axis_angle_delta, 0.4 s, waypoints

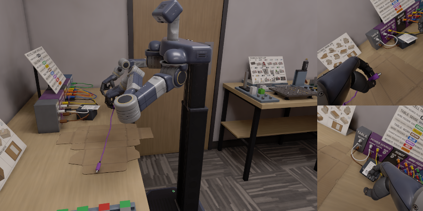R 382 -329 172, 2 21 -98, 100 -8 0, 29, tips 15 25 125, 24 69 125, 6 69 126, -10 40 66, -21 40 59. L 355 21 215, 3 -20 -98, -97 21 -7, 10, tips 15 -31 125, 23 -56 125, 6 -56 126, -11 -43 56, -22 -42 51. Base. Camera 381 1243 667, -21 -91 -35, -98 21 2

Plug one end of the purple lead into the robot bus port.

right position: -0.1 -0.1 0.0; rotation: 0.93 -0.36 0.03 0.1; gripper: 2.9; thumb: 0.0 0.0 0.0; index: 0.0 0.0 0.0; middle: 0.0 0.0 0.0; ring: 0.0 0.0 -0.1; little: 0.0 0.0 -0.1
left position: 0.6 -9.1 0.1; rotation: 0.02 -0.01 1.00 12.8; gripper: 0.0; thumb: 0.2 -2.2 -0.8; index: -0.2 1.0 -0.4; middle: 0.0 1.0 -0.4; ring: 0.0 0.0 0.0; little: 0.0 0.0 0.0
base: 0.0 0.0 0.0
